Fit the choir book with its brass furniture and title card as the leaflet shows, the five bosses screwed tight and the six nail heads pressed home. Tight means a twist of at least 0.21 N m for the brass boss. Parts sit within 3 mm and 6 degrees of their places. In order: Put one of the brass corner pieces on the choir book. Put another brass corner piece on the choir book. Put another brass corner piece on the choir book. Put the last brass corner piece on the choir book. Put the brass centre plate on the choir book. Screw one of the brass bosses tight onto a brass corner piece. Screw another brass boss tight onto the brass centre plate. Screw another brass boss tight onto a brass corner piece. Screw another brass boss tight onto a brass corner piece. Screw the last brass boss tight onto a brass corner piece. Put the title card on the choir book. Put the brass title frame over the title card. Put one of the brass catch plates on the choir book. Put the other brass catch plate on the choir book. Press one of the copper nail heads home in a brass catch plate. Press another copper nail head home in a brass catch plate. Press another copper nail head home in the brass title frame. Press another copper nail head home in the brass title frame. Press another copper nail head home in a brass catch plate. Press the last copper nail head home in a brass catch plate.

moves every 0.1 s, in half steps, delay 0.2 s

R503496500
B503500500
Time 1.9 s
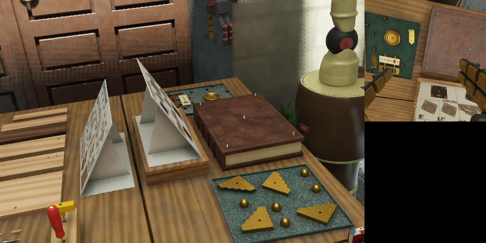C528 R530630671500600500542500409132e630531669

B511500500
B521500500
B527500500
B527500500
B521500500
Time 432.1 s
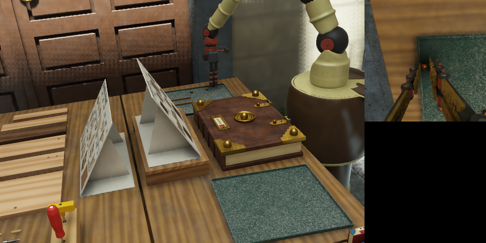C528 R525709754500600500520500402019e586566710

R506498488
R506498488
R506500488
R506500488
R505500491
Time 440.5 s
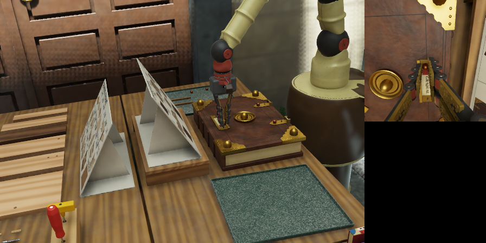C528 R528687601500600501403500478012e598548637

hold
hold
hold
R499496506
hold
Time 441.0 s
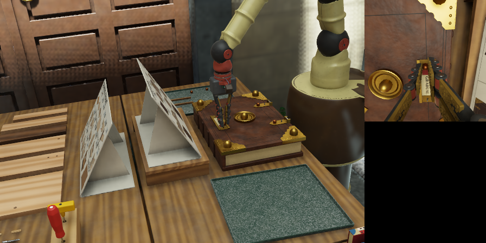C528 R528687601500600501403500478012e598548637

hold
R500498503
hold
hold
R503500503
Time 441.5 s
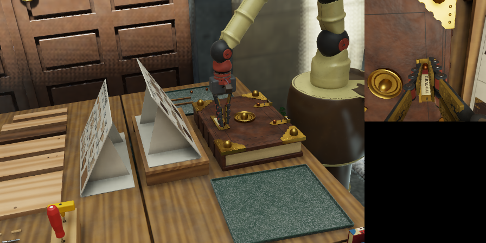C528 R527687601500600501403500478012e597548637

R503502503
hold
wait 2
R501496502
hold
R500498500
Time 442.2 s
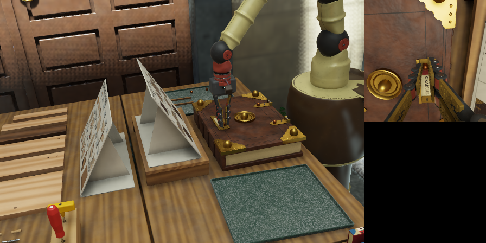C528 R528688601500600501403500478012e597548637

hold
hold
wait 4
R503498503
R503500503
R503502503
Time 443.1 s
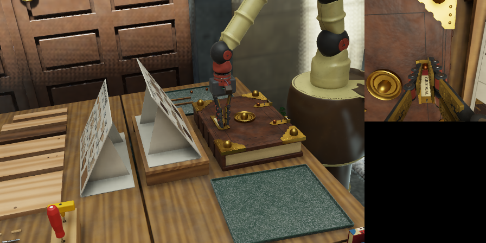C528 R527688601500600501403500478012e597549637

hold
R500500503
hold
hold
hold
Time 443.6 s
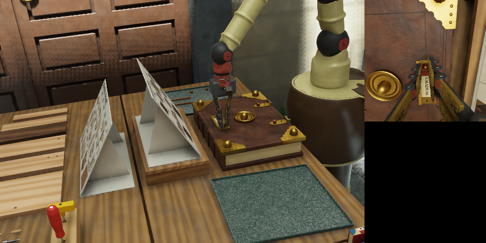C528 R527689601500600501403500478012e596549636

hold
R503498503
hold
R503500503
R501502502
R501504502
R501504502
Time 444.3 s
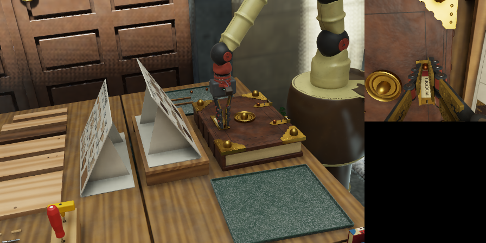C528 R527690601500600501403500478012e596549636

R501506502
R501508502
R501512502
R501512502
R503514500
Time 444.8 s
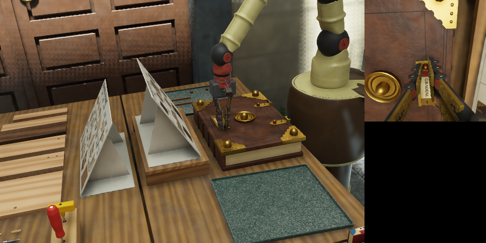C528 R527690601500600501402500478012e596550636

hold
hold
R501514502
hold
hold
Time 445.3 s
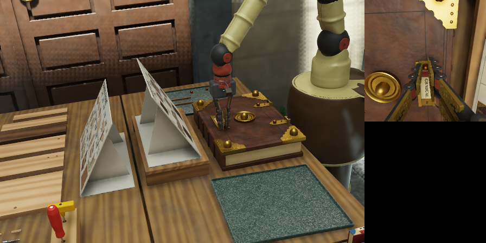C528 R527691601500600501403500478011e595550636

R501510502
R501506502
R501502502
R501500502
R501498502
hold
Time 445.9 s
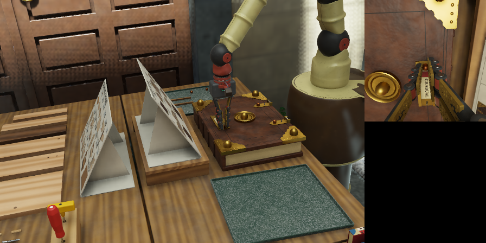C528 R527691601500600501403500478011e595550636

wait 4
R501496502
hold
hold
R501494502
hold
hold
R501492502
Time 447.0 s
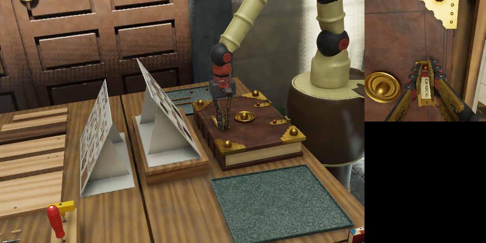C528 R527691601500600501403500478011e596550636

hold
hold
hold
hold
R501494502
R501490502
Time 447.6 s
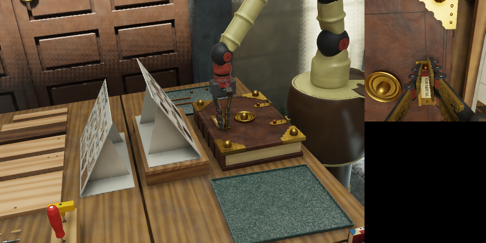C528 R527690601500600501403500478011e596549636

R501488502
R503488503
R501492504
hold
hold
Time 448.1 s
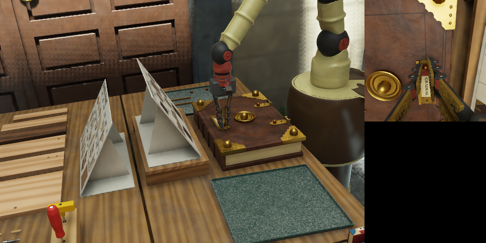C528 R528688601500600501403500478011e597548637

hold
hold
R503494503
R503492503
R501492502
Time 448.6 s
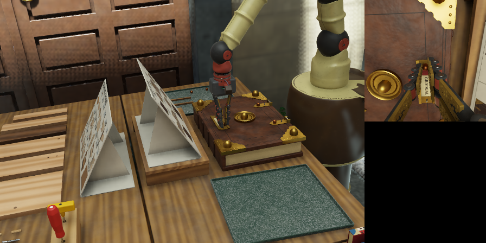C528 R527688601500600501403500478011e597548637

hold
R501500502
R503506503
R501508504
R501508504
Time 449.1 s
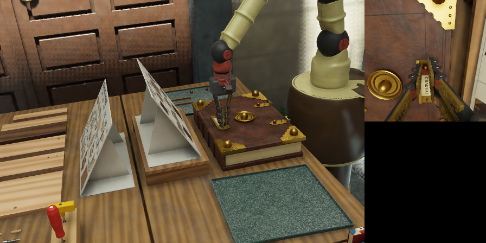C528 R528688601500600501403500478011e597549637

hold
hold
R501496502
hold
hold
R501500504
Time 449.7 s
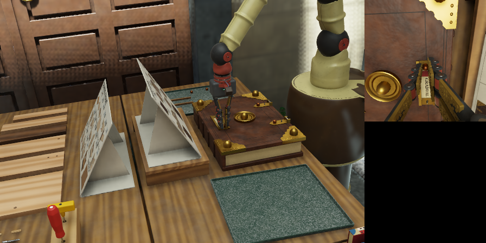C528 R528690601500600501403500478011e596549636

R501502504
R501504504
R501504504
R501508504
R501512504
hold
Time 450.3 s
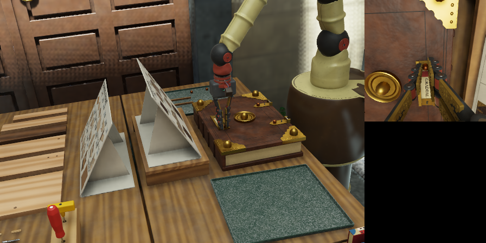C528 R527690601500600500403500478011e596550636

hold
R501508504
R500504503
R500500503
R501496502
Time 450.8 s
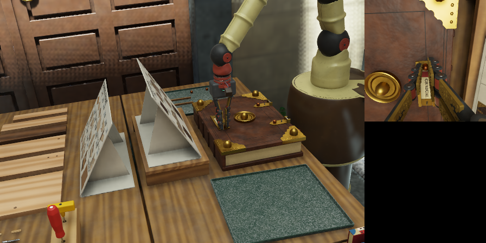C528 R527691601500600501403500478011e595550636

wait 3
R500494503
hold
hold
R500494503500502500514
R500494503500502500505
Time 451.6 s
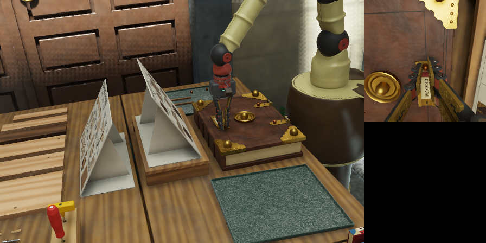C528 R527691601500600501403500478011e596550636

hold
hold
hold
hold
hold
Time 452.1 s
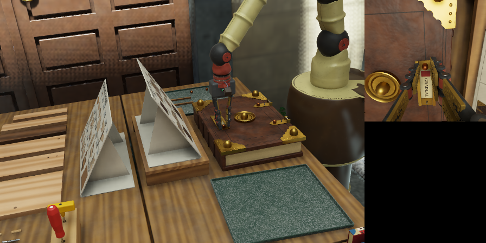C528 R527690601500600501402500479017e596550636

hold
hold
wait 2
R503472503
R501448507
R490434532
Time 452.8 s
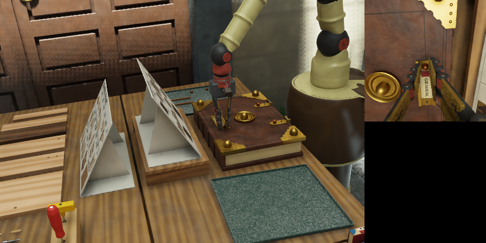C528 R527687601500600501402500478017e596549637

R484444562
R473464587
R468486601500500500500
R466500605
R468500603
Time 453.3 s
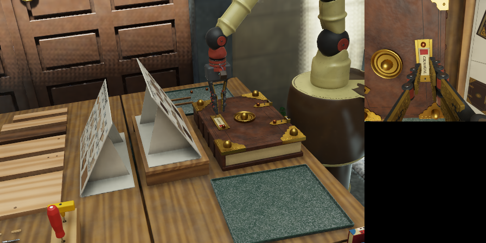C528 R521678619500600500402500478017e600544645

R471498604
R471496606503500500505
R468498606
R466502605
R465504603
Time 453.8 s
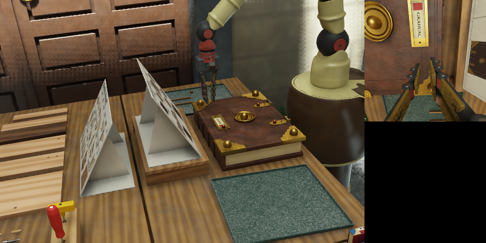C528 R513678645500600500402500478017e596545656

R465504603
R467500602501502502500
R467498602
R463500600
R459504598
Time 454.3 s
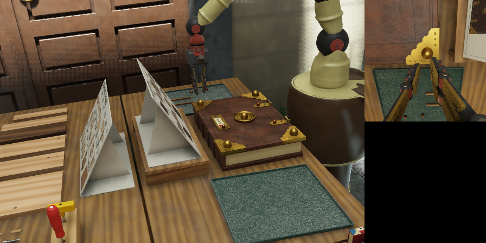C528 R505679669500600500402500479022e590548666

R451510592503500500503
R443512588503500500503
R439512583501500502503
R440512582501500502503
R439512580501500502503
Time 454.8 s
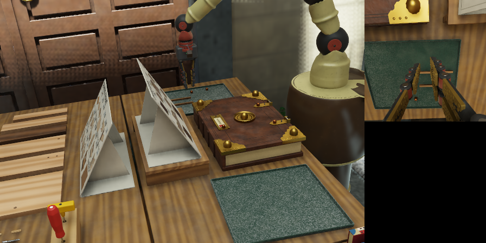C528 R491682693501600500402500479022e578556677

R435512581501500502496
R436514580
R439514580
R440514582503502503506
R440512585
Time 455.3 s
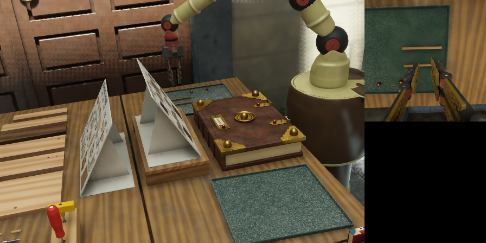C528 R475687714501600500402501479021e565571688

R440514585
R442518581
R450532569
R462544552
R480550526
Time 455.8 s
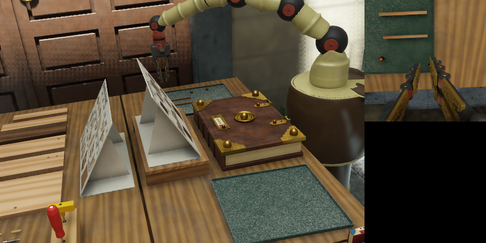C528 R460692735501600500402501480021e554592699

R494546508
R502526496
R505508496
hold
hold
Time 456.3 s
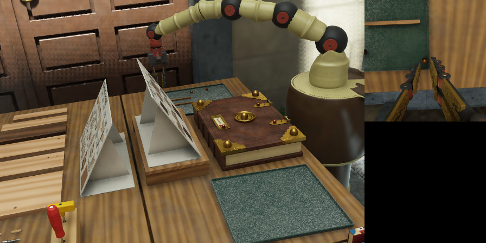C528 R456702738500600500402500480021e551601702

hold
hold
hold
R506494495
R508494494
hold
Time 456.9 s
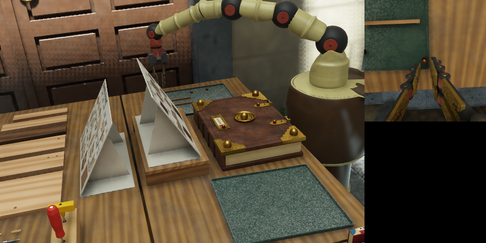C528 R456702739500600501402500480021e551601702

hold
hold
R503512497
R503528497
R504536499
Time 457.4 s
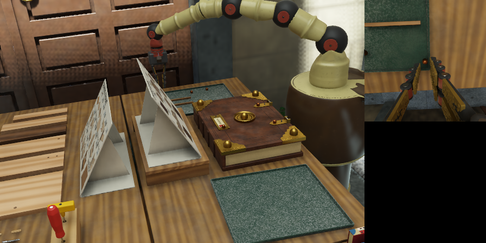C528 R457704738500600501402500480021e551600701

R503528500
R503514500
R506506498
R509498498
R513498497
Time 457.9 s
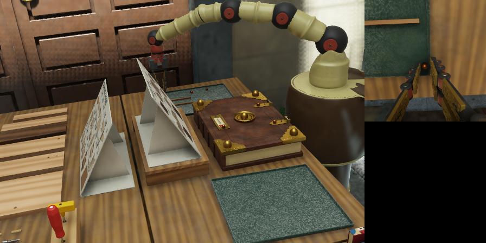C528 R457709738500600501402500480021e550604702

R514496499
R516496500
R516496500
R516498500
R514500499
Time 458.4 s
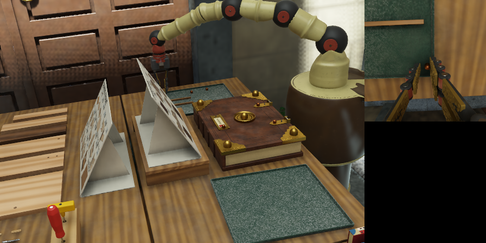C528 R460710738500600501402500480021e551601702

R516500497
R515500496
R512498498
R507494499
hold
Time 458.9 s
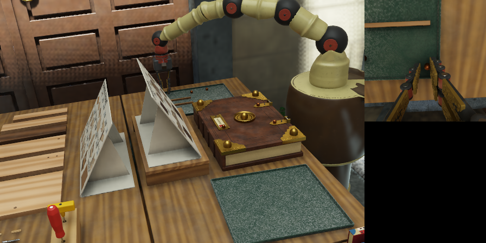C528 R462710738500600501402500480021e553599702

hold
hold
R499496498
R497496497500500500496
R497496497
hold
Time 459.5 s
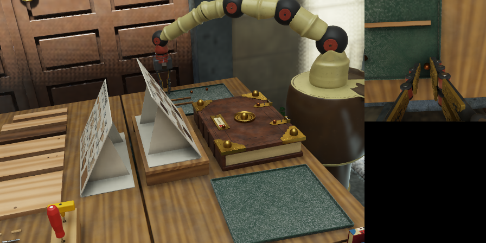C528 R462711738500600500402500480021e552599702

R503496497500500500506
R504496499
hold
hold
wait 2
R503498500
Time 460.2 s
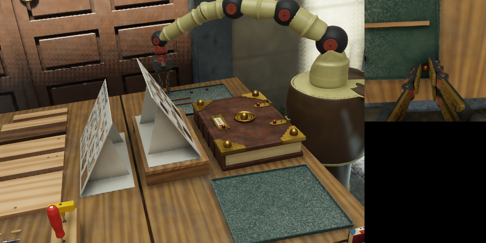C528 R462711738500600500402500480016e552600702

hold
hold
hold
R503496497500500500483
hold
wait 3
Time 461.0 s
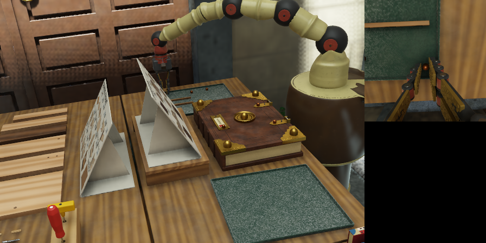C528 R461711738500600500402500480014e552600702

hold
hold
hold
hold
hold
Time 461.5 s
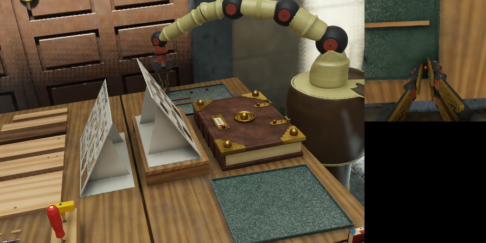C528 R461711738500600500402500480011e552600702

R503470500
R503442500
R503408497
R506396495
R503386495
R505390491
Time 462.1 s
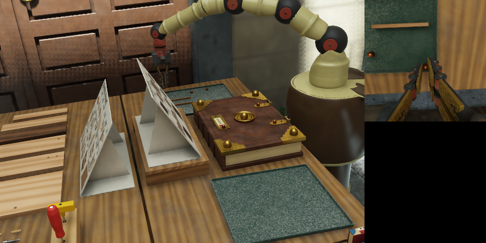C528 R462696738500600501402500480011e555592701

R518408468
R535436441
R550464418
R555484409500498500500
R557498405
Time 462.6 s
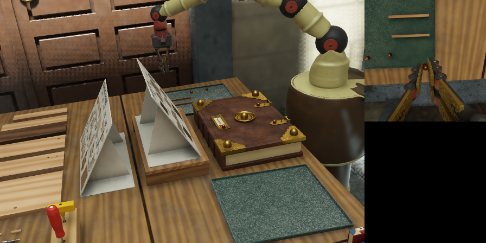C528 R467677727500600501402500480011e562575694

R557502405
R558498406
R558494406
R554494405
R553496403
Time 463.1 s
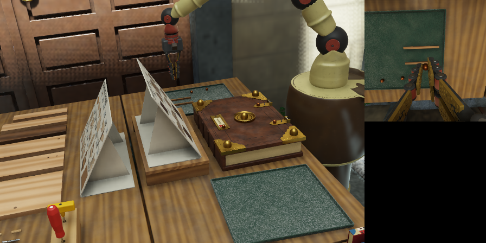C528 R481677703499600501402499479011e573561681

R550498403
R550500403
R553504403499498498500
R551504404
R552500406
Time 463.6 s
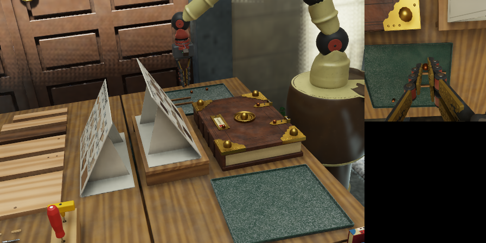C528 R493678679499600501402500479011e582553670

R554496407
R554492407
R555492406
R557494405
R555496403
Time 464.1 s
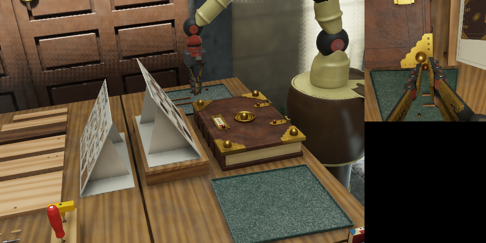C528 R506678655499600501402500479011e591547660

R554498402
R551502404
R548512417
R541524433497498500500
R525540461
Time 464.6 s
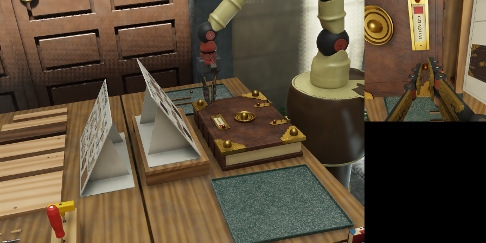C528 R519679631499600502402500479011e598544651

R510546487
R503532503
hold
hold
hold
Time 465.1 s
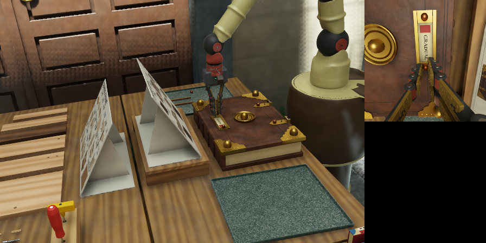C528 R522688626500600500403500478011e596547648

hold
R500498500
hold
R498500504
hold
